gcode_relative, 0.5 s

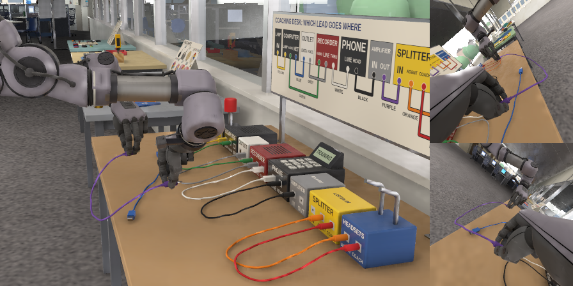R 532 -163 910, -4 21 -98, -18 96 22, 7, tips 15 36 124, 21 58 125, 5 58 125, -12 43 55, -28 40 51. L 479 119 907, 7 -20 -98, -29 93 -21, 7, tips 15 -37 124, 21 -59 125, 5 -58 125, -12 -43 55, -28 -40 51. Base. Camera 321 -1259 1291, 27 93 -26, 96 -28 0

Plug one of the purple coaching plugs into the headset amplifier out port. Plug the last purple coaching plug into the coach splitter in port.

T1 G91 G1 X2.0 Y10.4 Z-0.4 A0.4 B-0.1 C3.9 S0.0
T2 G91 G1 X1.6 Y-13.4 Z2.4 A-0.8 B-0.3 C-4.3 S0.0
